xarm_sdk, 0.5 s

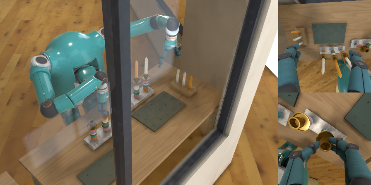R 361 -60 205, 0 0 -100, 67 -75 0, 21, tips 0 -20 145, 12 18 147, -12 19 147. L 445 366 394, 0 0 -100, 0 -100 0, 126, tips 0 75 145, 12 -74 147, -12 -74 147. Base. Camera 1395 -740 1432, -55 50 -67, 67 74 1
right.set_servo_cartesian([361.0, -59.9, 205.5, 179.8, 0.1, 41.8])
right.set_gripper_position(141)
right.move_thumb(0.0, -19.6, 145.0)
right.move_index(11.5, 18.0, 146.8)
right.move_middle(-11.5, 18.8, 146.7)
left.set_servo_cartesian([445.2, 366.5, 394.2, 179.9, 0.1, 0.0])
left.set_gripper_position(850)
left.move_thumb(0.0, 75.1, 145.4)
left.move_index(11.5, -74.1, 146.5)
left.move_middle(-11.5, -74.1, 146.5)
base.move(0.0, 0.0, 0.0)

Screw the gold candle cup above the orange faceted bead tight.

right.set_servo_cartesian([361.5, -59.7, 204.5, 179.5, -0.1, 13.1])
right.set_gripper_position(40)
right.move_thumb(0.0, -9.1, 141.2)
right.move_index(11.5, 10.2, 144.4)
right.move_middle(-11.5, 10.8, 144.4)
left.set_servo_cartesian([445.1, 366.8, 394.2, 179.9, 0.0, 0.0])
base.move(0.0, -0.2, 0.0)
